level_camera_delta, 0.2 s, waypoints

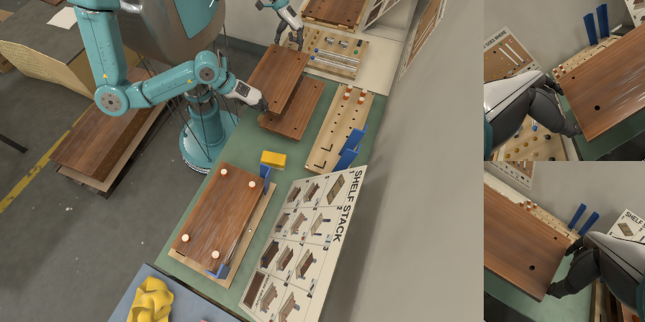R -3 659 536, 11 97 21, 90 -1 -43, 49, tips 16 3 124, 15 91 125, 6 43 74. L 137 656 815, -10 98 -20, -89 1 46, 50, tips 15 -2 124, 14 -91 125, 6 -44 74. Base. Camera 808, -6 89 45, 100 6 0

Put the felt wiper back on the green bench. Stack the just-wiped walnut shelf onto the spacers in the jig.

R503498507502500499499t512501500i503499501m500500500 L495498494498500502499t510500501i504500501m500500500 B500479500
